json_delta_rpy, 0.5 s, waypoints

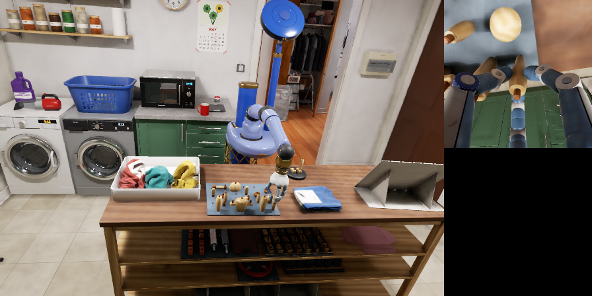R 716 -43 77, 7 -7 -99, 73 68 0, 18, tips 0 -16 146, 15 9 146, -15 9 146. Base. Camera 1718 -512 860, -88 17 -44, 15 99 7

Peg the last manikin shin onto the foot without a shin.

{"arm": {"position": {"x": -0.2, "y": 1.9, "z": 53.0}, "grip": 0.02, "thumb": {"thumb_x": 0.0, "thumb_y": 6.8, "thumb_z": -2.8}, "index": {"index_x": -9.1, "index_y": -5.3, "index_z": -4.5}, "middle": {"middle_x": 8.9, "middle_y": -5.3, "middle_z": -4.4}}, "base": {"forward": 0.2, "left": 0.0, "turn_left": 0.0}}
